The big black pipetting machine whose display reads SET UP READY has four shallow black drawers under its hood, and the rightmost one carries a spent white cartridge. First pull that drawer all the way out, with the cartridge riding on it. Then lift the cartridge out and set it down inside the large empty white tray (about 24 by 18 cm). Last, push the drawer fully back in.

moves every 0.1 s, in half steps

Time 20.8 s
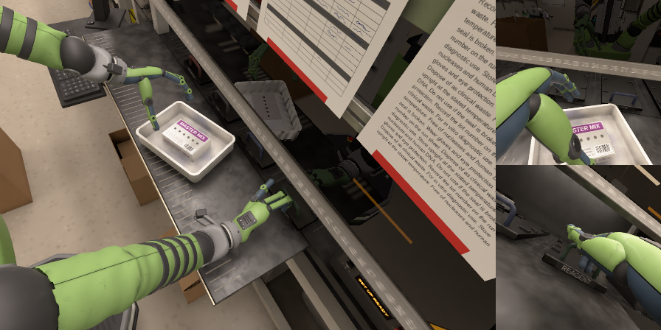C555 R536683336557575535563433539000t573612591i522580622m505583629e449586258 L463646391551582475446508416116t515525642i523393644m506393644e344554354

R535496524
R532496521
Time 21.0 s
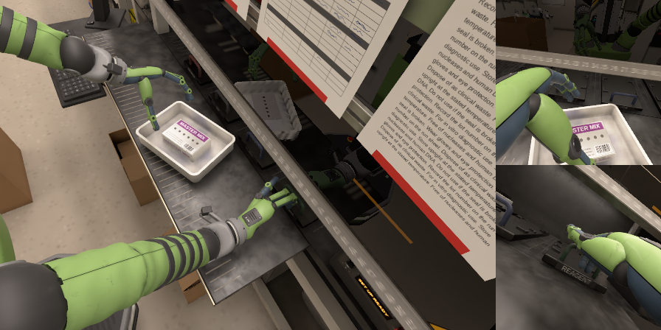C555 R538683337557574535563433539000t573612591i522580622m504584630e450587259 L463646392551582475446508416116t515525642i523393644m506393644e344554354

R525498517m500502500
R514498510m500501500
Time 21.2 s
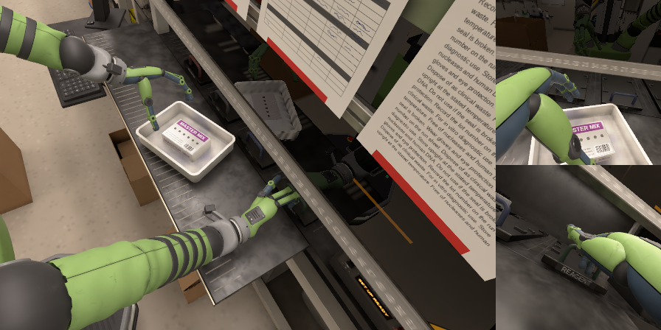C555 R541683338558574536563432539000t573612591i522580622m504580629e450589260 L463645391551582475446508416116t515525642i523393644m506393644e344554354

hold
Rm500507502
